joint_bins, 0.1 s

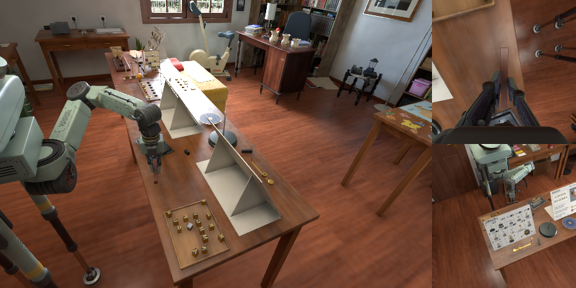R joints -74 108 69 131 -117 -93 42, 554 19 101, 0 0 -100, -97 23 0, 13. Torso joints 549. Base. Camera 458 -680 746, 37 71 -60, 90 -42 6

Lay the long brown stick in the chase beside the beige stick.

121 126 129 124 131 126 133 19 129 128 128 128
